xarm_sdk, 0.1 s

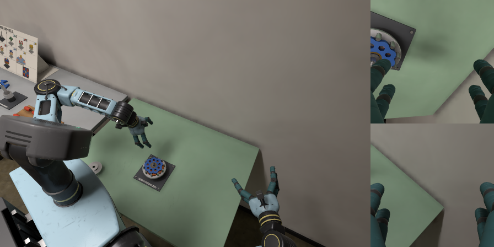R 517 -275 315, 66 72 -20, 72 -54 42, 112, tips 19 -66 131, 19 66 131, -19 66 131, -19 -66 131. L 429 223 182, 40 -1 -92, 67 69 28, 99, tips 19 58 131, 19 -58 131, -19 -58 131, -19 58 131. Base. Camera 82 -355 997, 48 46 -75, 71 -70 3
right.set_servo_cartesian([517.2, -275.0, 314.5, 115.5, -62.0, 114.7])
right.set_gripper_position(850)
right.move_thumb(18.6, -65.9, 131.1)
right.move_index(18.6, 65.8, 131.2)
right.move_middle(-18.6, 65.8, 131.2)
right.move_ring(-18.6, -65.8, 131.2)
left.set_servo_cartesian([428.5, 223.1, 182.2, 163.0, 16.2, 130.9])
left.set_gripper_position(756)
left.move_thumb(18.6, 57.8, 131.5)
left.move_index(18.6, -57.7, 130.9)
left.move_middle(-18.6, -57.7, 131.1)
left.move_ring(-18.6, 57.7, 131.0)
base.move(0.0, 0.0, 0.0)

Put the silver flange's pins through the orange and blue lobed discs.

right.set_servo_cartesian([516.9, -275.8, 314.6, 115.4, -62.1, 114.7])
right.move_thumb(18.6, -65.8, 131.2)
right.move_index(18.6, 65.7, 131.2)
right.move_middle(-18.6, 65.7, 131.2)
right.move_ring(-18.6, -65.7, 131.2)
left.set_servo_cartesian([428.2, 222.3, 182.3, 163.0, 16.1, 130.8])
left.set_gripper_position(758)
left.move_thumb(18.6, 58.0, 131.4)
left.move_index(18.6, -57.9, 131.5)
left.move_middle(-18.6, -58.0, 131.0)
left.move_ring(-18.6, 57.3, 130.9)
base.move(-24.2, -21.9, 6.0)
